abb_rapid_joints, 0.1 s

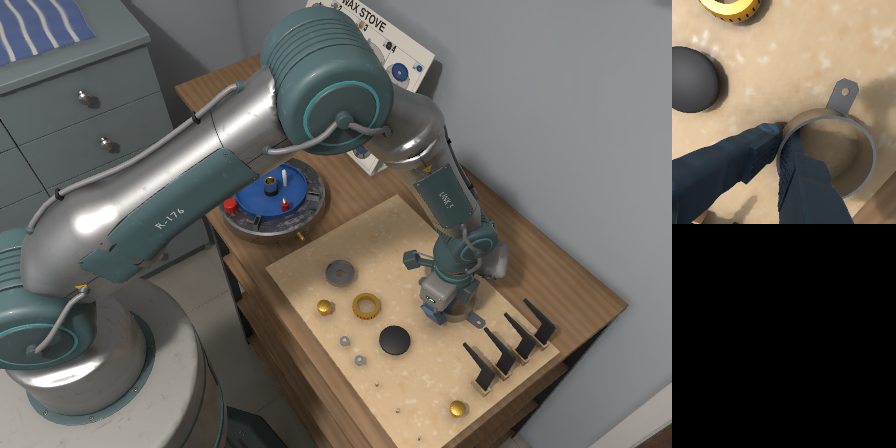R joints 26 53 99 0 27 59, 536 -243 24, 0 0 -100, 100 9 0, 4. Torso joints 247. Camera 70 -460 893, 43 45 -78, 72 -69 -1
MoveAbsJ [25.7,52.7,99.4,0.1,27.5,59.1], vmax, fine, tool0;
g_MoveTo 3.9;
Set_torso [246.8];

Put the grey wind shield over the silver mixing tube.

MoveAbsJ [25.7,52.3,99.5,0.1,27.8,59.1], vmax, fine, tool0;
g_MoveTo 0.0;
